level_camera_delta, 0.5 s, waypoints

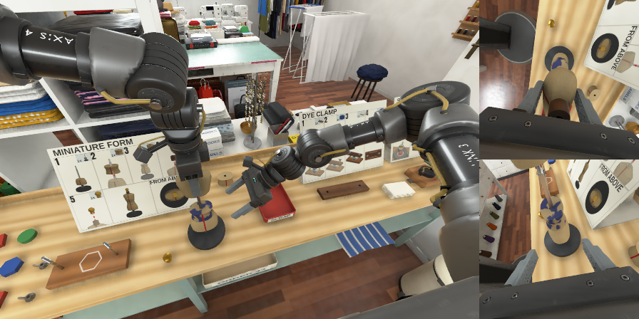R -21 509 338, -74 64 -19, -24 0 97, 80. L -114 381 314, 0 100 0, -28 0 96, 56. Base. Camera 655, 0 69 72, 100 0 0

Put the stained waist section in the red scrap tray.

R500500500 L445461473500500500490 B500500500
